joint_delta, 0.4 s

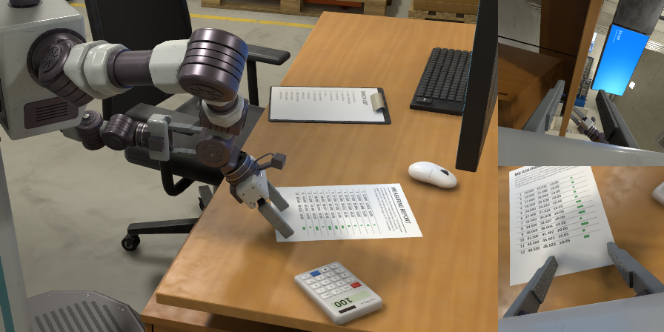R joints -45 118 5 137 -36 -51 -15, 415 -430 15, 54 -27 -80, -44 -90 0, 90. L joints -1 32 -51 117 10 -4 109, 436 -14 -6, 71 -70 0, 0 0 100, 56. Torso joints 569. Camera -318 -1574 913, 43 76 -50, 87 -49 0

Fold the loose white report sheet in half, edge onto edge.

R756313279529621511096501 L501500500498499500502500
